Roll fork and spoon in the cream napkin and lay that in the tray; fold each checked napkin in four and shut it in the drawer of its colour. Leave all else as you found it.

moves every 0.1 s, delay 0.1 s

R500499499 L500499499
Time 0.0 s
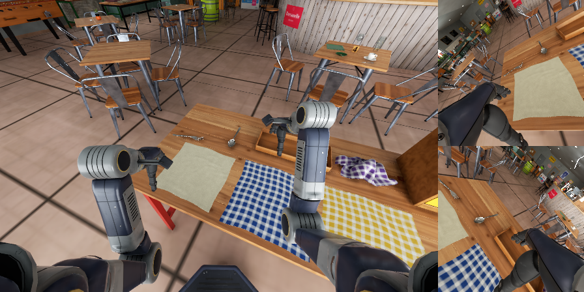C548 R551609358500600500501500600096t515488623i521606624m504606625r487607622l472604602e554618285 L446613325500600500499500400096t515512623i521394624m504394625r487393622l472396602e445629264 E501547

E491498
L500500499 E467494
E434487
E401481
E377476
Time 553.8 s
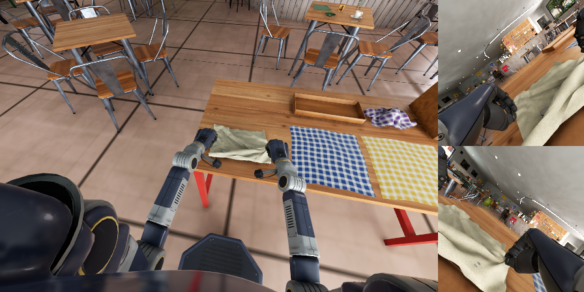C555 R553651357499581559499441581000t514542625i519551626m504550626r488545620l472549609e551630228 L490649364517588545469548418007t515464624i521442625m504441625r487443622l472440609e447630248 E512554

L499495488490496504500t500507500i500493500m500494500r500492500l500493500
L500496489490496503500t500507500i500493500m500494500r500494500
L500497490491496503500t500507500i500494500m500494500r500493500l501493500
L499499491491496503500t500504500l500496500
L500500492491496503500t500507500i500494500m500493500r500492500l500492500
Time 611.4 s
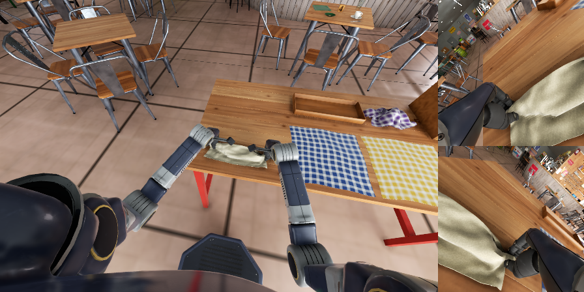C555 R551658350500600501520499598001t515537625i520553626m504553626r487547622l472549609e556628249 L491658366500600501480501402000t516462625i522447626m503448626r487453622l473452609e436624281 E512554

hold
hold
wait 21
R500502499 L500500499
R500500499 L500498499
R500498499 L501496499
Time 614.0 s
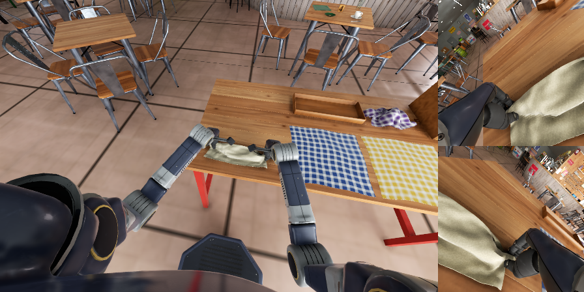C555 R551658350500600501520499598001t515537625i520553626m504553626r487547622l472549609e556628249 L491658366500600501480501402000t516462625i522447626m501449626r487453622l473452609e436624280 E512554

R500495499 L501494499
R500493499 L500493498
R499492500 L500492498
R499492500501500500500 L500492499501500500500
R500492500 L501492499
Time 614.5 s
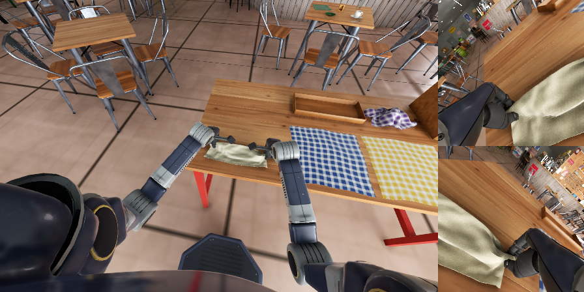C555 R551655350500600501520499598001t515537625i520553626m504553626r487547622l472549609e556628249 L491655365500600501480501402000t516462625i522447626m501449626r487453622l473452609e436623281 E512554

R500491499502500500500 L500492498502500500500
R500490499503500499500 L500491498503500499500
R500491499503500499500 L500491498503500499500e497500499
R499491499503500499500 L500490498503500499500
R500492499503500499500 L499491498503500499500
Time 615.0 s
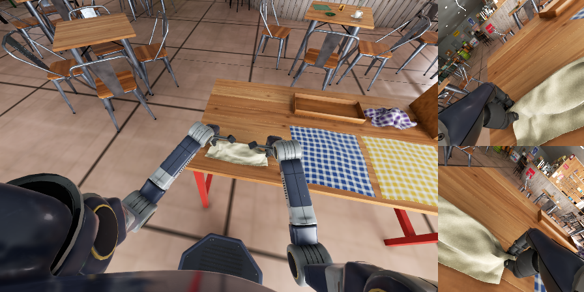C555 R551651350501600506520494598001t515537625i520553626m504553626r487547622l472549609e556628249 L491650365501600506480506402000t516462625i522447626m501449626r487453622l473452609e435624280 E512554

R500492499503500500500 L500493498503500499500
R500493499503500500500 L500494498503500500500
R500495499 L500495499502500500500
R500497499501500500500 L500496499i496524489
hold
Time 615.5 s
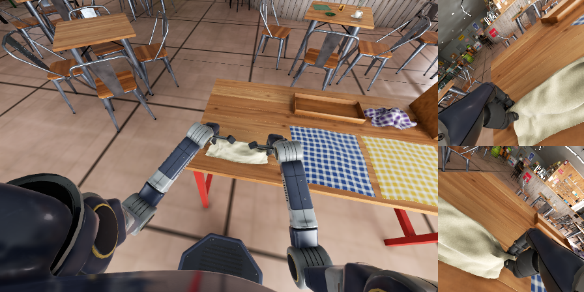C555 R551648350501600510520490598001t515537625i520553626m504553626r487547622l472549609e556628247 L491647365502599510480510403000t516461625i522447627m501449626r487453622l473452609e435624278 E512554

Lt504460479
hold
hold
hold
hold
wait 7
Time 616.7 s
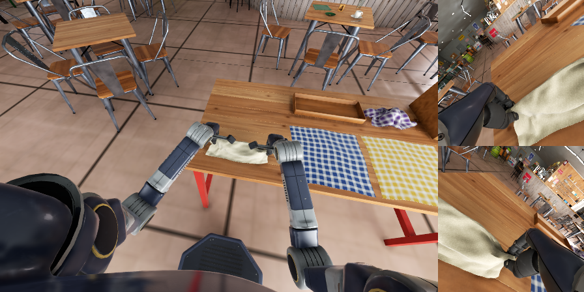C555 R551648350501600510520490598001t515537625i520553626m504553626r487547622l472549609e556628247 L491647365502599510480510402000t516462625i522447627m501449626r487453622l473452609e435624278 E512554

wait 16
R500497499501500499500 L500497499502500500500
R500493499502500499500 L500494498503500500500
R500491499503500499500 L499491498503500499500
R500489499504500499500 L499489498503500499500
R500488499504500500500 L499488498503500499500
R500488499504500500500 L500488497504500499500
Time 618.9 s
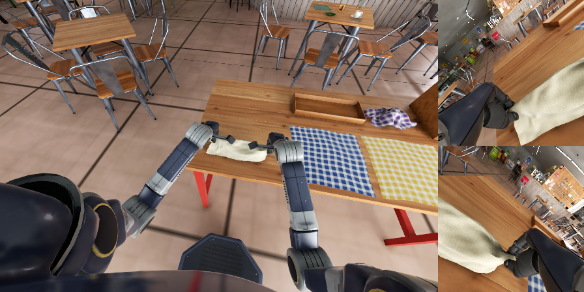C555 R551644351503599515519485597001t515537625i520553626m504553626r487547622l472549609e556629246 L491643364503599515480515403000t516462625i522447627m501449626r487453622l473452609e435625276 E512554

R500487499504500499500 L500487498505500499500
R500487498504500499500 L500487498504500499500
R500487499505500499500 L499487498504500500500
R500487499505500499500 L499487498504500500500
R500487499504500499500i499477489 L500487497504500499500
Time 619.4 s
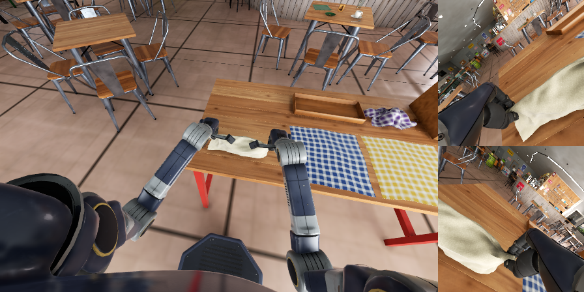C555 R551637351504597523519477595001t515537624i520553626m504553627r487547622l472549609e555629245 L491637364504597523481523405000t516461625i522447627m501449626r487453622l473452609e436626274 E512554

R500488499504500499500 L500487498504500499500
R500489499504500499500 L500489498504500499500
R500491499503500499500m501487493 L499491498504500499500
R500492499502500500500 L499492499
R499493499502500500500 L500494499502500500500
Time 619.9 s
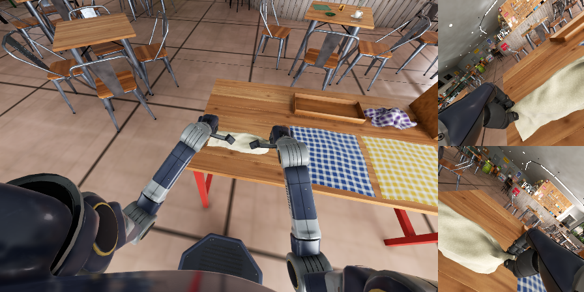C555 R551632351506596529519471594001t515537624i521553626m503553627r487547622l472549609e555629244 L491631364506595529481530406000t516461625i522447627m501449626r487453622l473452609e436626272 E512554

R500496500 L501496499
hold
hold
hold
hold
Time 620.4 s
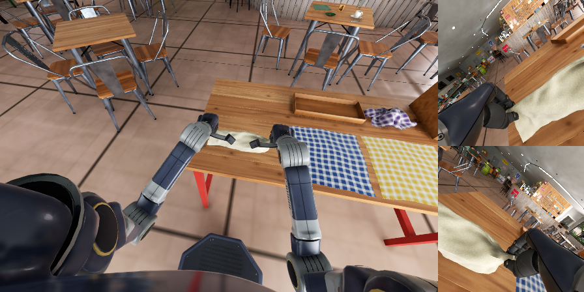C555 R551630351506595530519469593001t515537624i521553626m503553626r487547622l472549609e555629244 L491630364506595530481531407000t516461625i522447627m501449626r487453622l473452609e436626272 E512554

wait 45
B500499500
B503494500
B507487500
B510479500
B514472500
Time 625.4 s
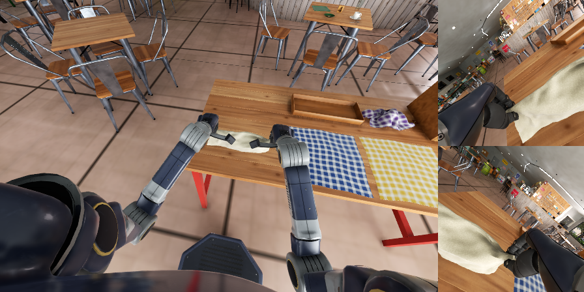C555 R552630351506595530519469593001t515537624i521553626m503553626r487547622l472549609e556629245 L492630364506595530481531407000t516461625i522447627m501449626r487453622l473452609e437626273 E512554

B518465500
L501499499 B521459500
B523453500
B525448500
B527444500
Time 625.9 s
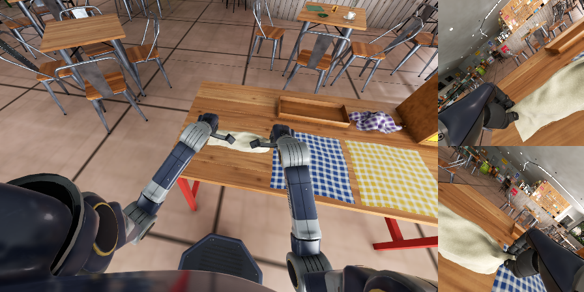C555 R552630351506595530519469593001t515537624i521553626m503553626r487547622l472549609e556629244 L491630364506595530481531407000t516461625i522447627m501449626r487453622l473452609e437626272 E512554

B529441499
B531439499
B531437500
B531437500
R500499498 B531438500
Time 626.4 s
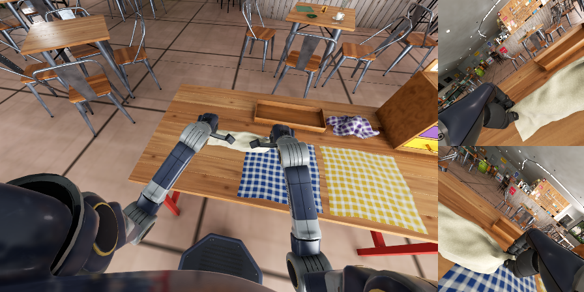C555 R551631351506595530519469593001t515537624i521553626m503553626r487547622l472549609e555629244 L491630364506595530481531407000t516461625i522447627m501449626r487453622l473452609e436626272 E512554

B531439500
B529441500
B527445500
B525450500
B523455500
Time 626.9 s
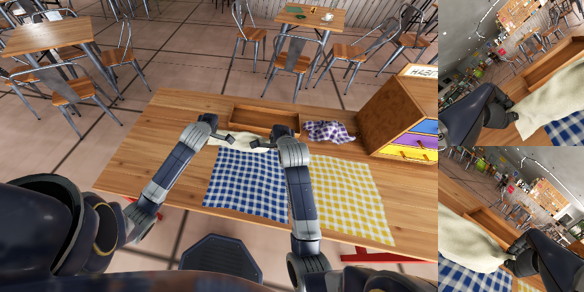C555 R551631351506595530519469593001t515537624i521553626m503553626r487547622l472549609e554629244 L490630364506595530481531407000t516461625i522447627m501449626r487453622l473452609e435626272 E512554

B520460500
B516466500
B513473499
B510481499
B506488500
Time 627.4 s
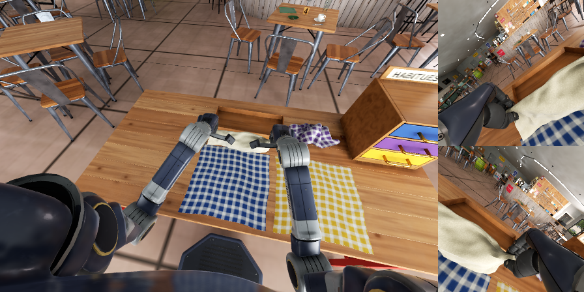C555 R551631351505595530519469593001t515537624i521553626m503553626r487547622l472549609e554629244 L490630364505595530481531407000t516461625i522447627m501449626r487453622l473452609e435626272 E512554

L497499499500500499500
hold
hold
hold
hold
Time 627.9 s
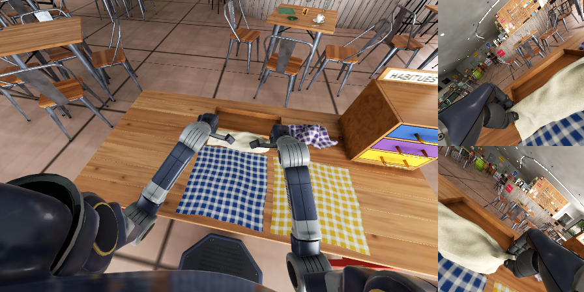C555 R551630351506595530519469593001t515537624i521553626m503553626r487547622l472549609e556629244 L491630364506595530481531407000t516461625i522447627m501449626r487453622l473452609e437626272 E512554

L501500500
hold
hold
hold
hold
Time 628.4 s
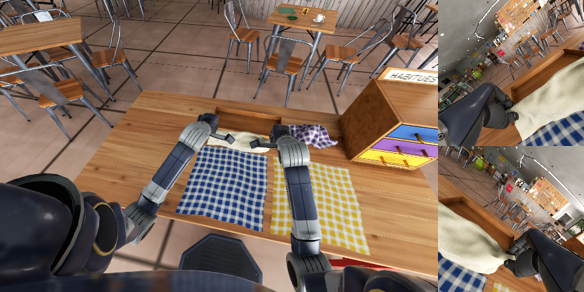C555 R551630351506595530519469593001t515537624i521553626m503553626r487547622l472549609e555629244 L491630364506595530481531407000t516461625i522447627m501449626r487453622l473452609e436626272 E512554

hold
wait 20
R502499506 L502500506
R504499514 L505500514
R506499519 L506500520
R508500521 L507500522
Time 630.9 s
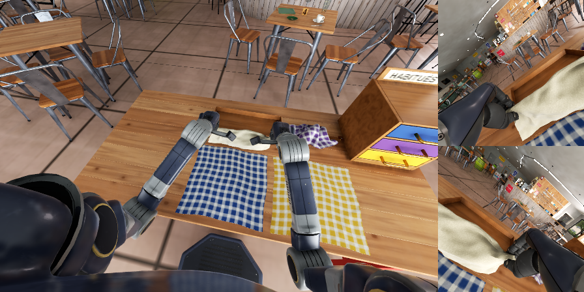C555 R553630357506595530519469593001t515537624i521553626m503553626r487547622l472549609e556628249 L492630369506595530481531407000t516461625i522447627m501449626r487453622l473452609e436624278 E512554

R508500523 L508499523
R508499525 L508499525
R509499526 L508500526
R509500526 L508500527
R509500526 L508500527
